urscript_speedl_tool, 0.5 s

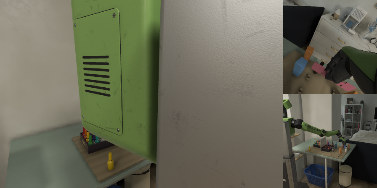R 110 375 1090, -2 100 3, 80 0 61, 0, tips 15 40 124, 23 53 126, 6 53 125, -10 42 56. Base. Camera 1310, 0 22 98, 100 0 0

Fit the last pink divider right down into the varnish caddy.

speedl(in_tool([0.008, -0.014, -0.009, -0.19, 0.05, -0.21]), a=5)
rq_move(255)
set_thumb([0.000, -0.006, 0.002])
set_index([0.001, 0.002, 0.000])
set_middle([0.001, 0.002, 0.001])
set_ring([0.000, 0.002, -0.002])
set_base([0.000, 0.000, 0.000])
